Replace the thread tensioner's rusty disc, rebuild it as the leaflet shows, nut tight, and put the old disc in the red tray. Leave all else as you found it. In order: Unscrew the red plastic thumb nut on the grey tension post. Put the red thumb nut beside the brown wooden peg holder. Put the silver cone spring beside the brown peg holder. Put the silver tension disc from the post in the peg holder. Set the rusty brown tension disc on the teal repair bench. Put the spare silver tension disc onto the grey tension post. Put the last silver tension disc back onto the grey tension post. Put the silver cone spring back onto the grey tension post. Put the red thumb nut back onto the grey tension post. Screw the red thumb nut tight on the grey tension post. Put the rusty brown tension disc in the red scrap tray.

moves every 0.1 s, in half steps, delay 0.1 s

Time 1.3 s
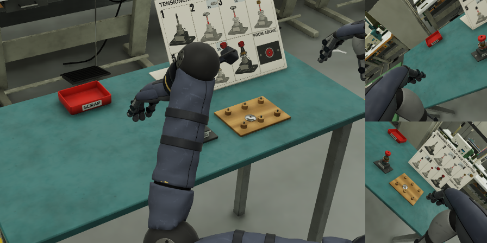C536 R600652527500600500433500575096t515488623i521606624m504606625r487607622l472604602e672655535 L493655468500600500567500425096t515512623i521394624m504394625r487393622l472396602e498666398

hold
Rm500498500
Ri498500500m500481499r500489501l500498501
Ri496500500m500456485r500458494l502476507
Ri495500500m502445462r502437467l506446496
Rm502460457r503451448l507440468
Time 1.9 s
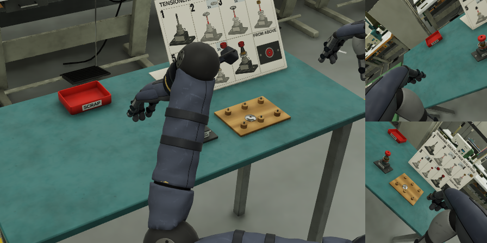C536 R600652527500600500434500575085t515488623i518605624m504571617r487575620l473588608e672655535 L493655468500600500567500425096t515512623i521394624m504394625r487393622l472396602e498666398

Ri498500500m502484470l505463455
Rm501496488l501490466
Rm500499494l500500486
Rt500501500i500499500m500500495r500500495l500501494
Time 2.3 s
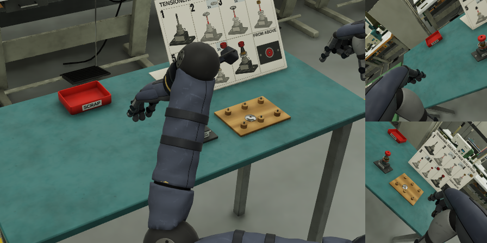C536 R600652527500600500434500575072t515488623i515605624m506543579r490540571l478538564e672655535 L493655468500600500567500425096t515512623i521394624m504394625r487393622l472396602e498666398

R497500500t500509501i500491501
R490502500t500514501i500488501e500494500
R480506501500498500500t500515501i500485501e499486498
R470508501t500513500i500486500e497484500
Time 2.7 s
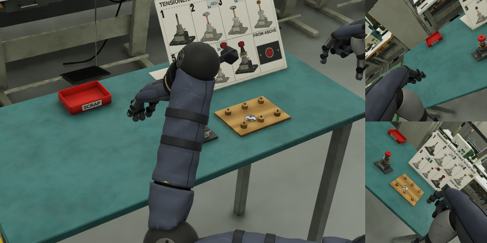C536 R599652528500600500433500575055t515499624i515594625m506544574r490540566l479539560e672654535 L493655468500600500567500425096t515512623i521394624m504394625r487393622l472396602e498666398

R458510503500496500500t500513500i500487500e492480499
R448512503500496500500t500513500i500488500e487478500
R441514504500494500500t500506500i500495500e480470498
R434514504501494502500t501517498i501484498m500500498r500501498l500500498e473474499
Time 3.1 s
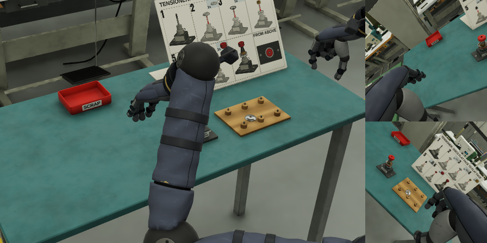C536 R589654528501600500431501573031t515515624i515578625m506544574r490540566l479539560e670650535 L493655468500600500567500425096t515512623i521394624m504394625r487393622l472396602e498666398

R426518503501494502500t500502500i500497500m500500501r500501500l501500500e456486500
R420522506501494502500t500498500m500500501e440498499
R415522507500494500500t499496501i499505501r500500501l500500501
R413522506498494501500
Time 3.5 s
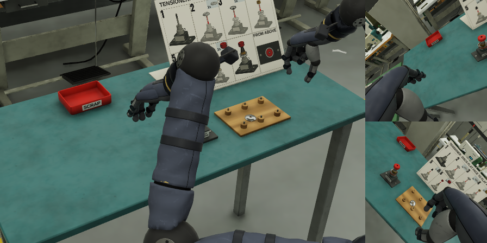C536 R572659530501600500428500569025t515519624i516573625m506544574r490541566l479539560e660646535 L493655468500600500567500425096t515512623i521394624m504394625r487393622l472396602e498666398

R411522505500492503500t500501500
R408524504501492502500
R408522507501494502500
R409522509501494502500
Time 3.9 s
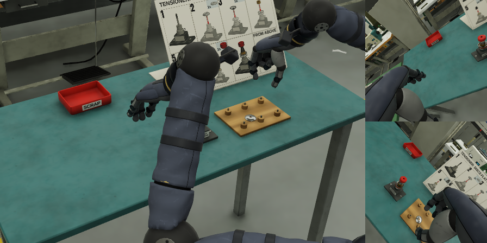C536 R552663531501600500424501565025t515519624i515574625m506544574r490541566l479539560e644648533 L493655468500600500567500425096t515512623i521394624m504394625r487393622l472396602e498666398

R411520507501492502500
R414518505501492502500
R420518506501494502500
R425518506501494502500
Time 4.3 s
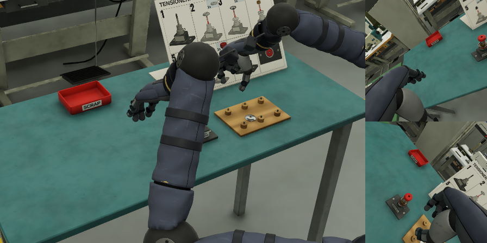C536 R533668533501600500421501561025t515519624i515574625m506544574r490541566l479539560e629649528 L493655468500600500567500425096t515512623i521394624m504394625r487393622l472396602e498666398

R434522504
R444528501500496503500
R457532501500496503500e473506483
R473532501501496502500e481508489
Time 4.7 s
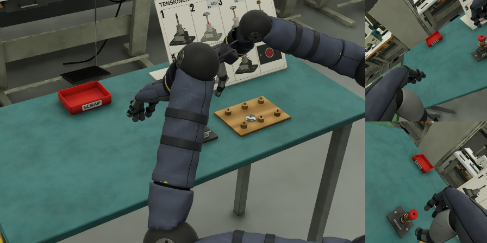C536 R519673533500600500418501558025t515519624i515574625m506544574r490541566l479539560e616650522 L493655468500600500567500425096t515512623i521394624m504394625r487393622l472396602e498666398

R483524501
R491518502
R496508501
hold
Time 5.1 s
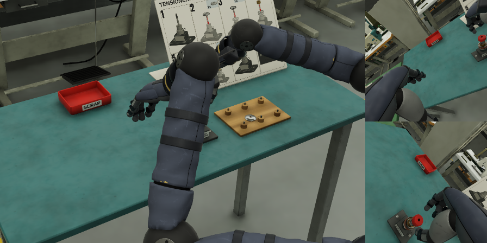C536 R516678534500600500418500557025t515519624i515574625m506544574r490541566l479539560e614652520 L493655468500600500567500425096t515512623i521394624m504394625r487393622l472396602e498666398

hold
R499506498
R499512498
R499518498
R502522499
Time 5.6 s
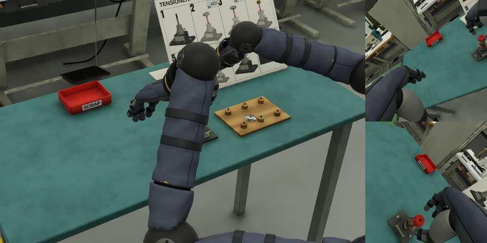C536 R515680534500600500418500557025t515519624i515574625m506544574r490541566l479539560e613653520 L493655468500600500567500425096t515512623i521394624m504394625r487393622l472396602e498666398

R502520499
R500514500
hold
hold
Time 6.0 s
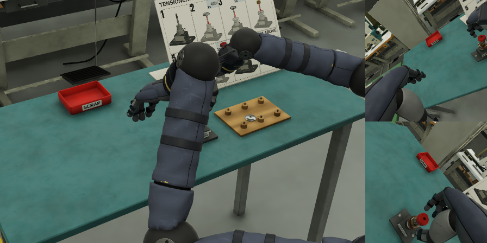C536 R515684534500600500418500557025t515519624i515574625m506544574r490541566l479539560e614655520 L493655468500600500567500425096t515512623i521394624m504394625r487393622l472396602e498666398

hold
Rt500505500i500495500
R500500500
Ri500495500
Rt500504500i500494500
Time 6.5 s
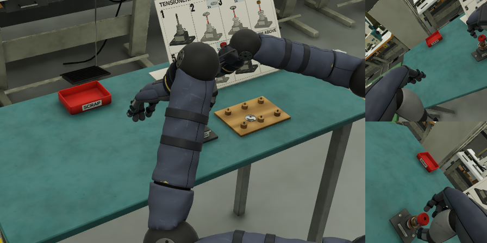C536 R515684534500600500418500557020t515523624i515571626m506544574r490541566l479539560e614655520 L493655468500600500567500425096t515512623i521394624m504394625r487393622l472396602e498666398

Rt500504500
Rt500504500i500494500
Rt500501500i500494500
Ri500498500
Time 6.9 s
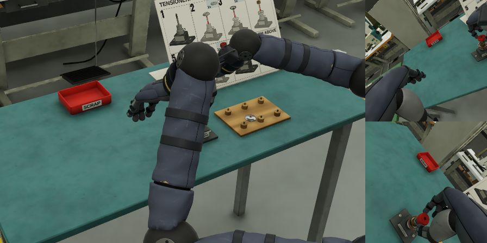C536 R515684534500600500418500557013t515526625i515565626m506544574r490541566l479539560e614655520 L493655468500600500567500425096t515512623i521394624m504394625r487393622l472396602e498666398

Rt500506499i501494498m500500499r500500499l500500499
Rt501511497i502489496m500500497r500500497l501500497
R502500499t501514496i502487495
Rm500500497r500500497l501501497
Rt501513497i502487496m500500497r500500497l501500497
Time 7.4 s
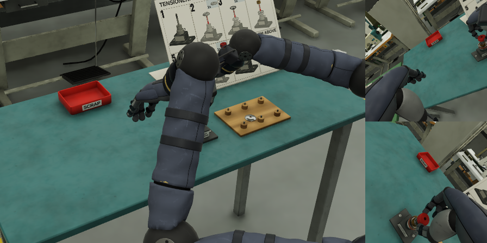C536 R515684534500600500418500557011t515528624i516563625m506544572r490541564l479539557e614655520 L493655468500600500567500425096t515512623i521394624m504394625r487393622l472396602e498666398

Rm500500497l500500498
Rm500500497r500500497l500500498
hold
Ri501486496m500500497r500500497l500501498
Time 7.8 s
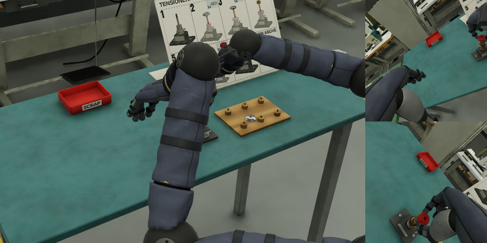C536 R515684534500600500418500557011t515528624i516564625m506544568r491540560l479540554e614655520 L493655468500600500567500425096t515512623i521394624m504394625r487393622l472396602e498666398

hold
Rm500500497r499501498l500501498
hold
Rm500501498r500501499l500501499
R500500500500496500500
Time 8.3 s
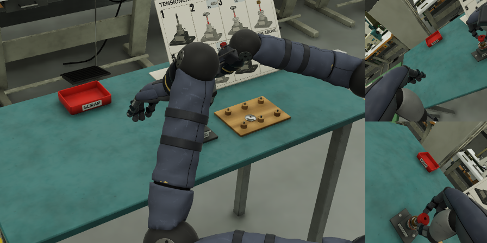C536 R515684533500600500418500557011t515528624i515564625m506544564r490541557l478541552e614655520 L493655468500600500567500425096t515512623i521394624m504394625r487393622l472396602e498666398

R500500500500486500500m500501499r500501499l500501499
R502500499500476500500
R502500499500470500500
R500500500500470500500
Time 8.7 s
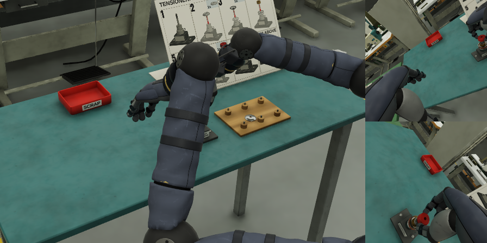C536 R515684533500600500412500548012t516528624i515564625m506545563r490542556l478542551e615656521 L493655468500600500567500425096t515512623i521394624m504394625r487393622l472396602e498666398

R500500500500470500500
R500498500498468501500t497512497r500501499
R500500500498468501500
R500500500500470500500
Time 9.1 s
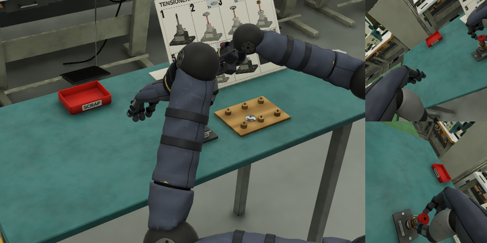C536 R515684534500600500404500527011t519528624i515563625m506545563r490542556l478542551e615658521 L493655468500600500567500425096t515512623i521394624m504394625r487393622l472396602e498666398

R500500500500470500500t494512496
R500500500500470500500
R500500500500470500500
R501500502500470500500
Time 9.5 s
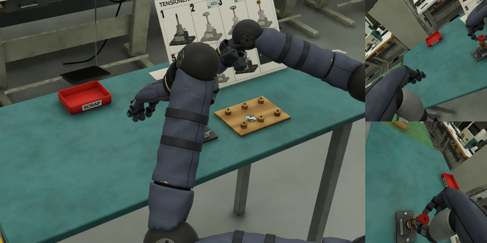C536 R515684533500600500400500504011t519528624i515563625m506545563r490543555l478542551e614659521 L493655468500600500567500425096t515512623i521394624m504394625r487393622l472396602e498666398

R500500503500482500500
R501498504500494500500t492512497
hold
hold
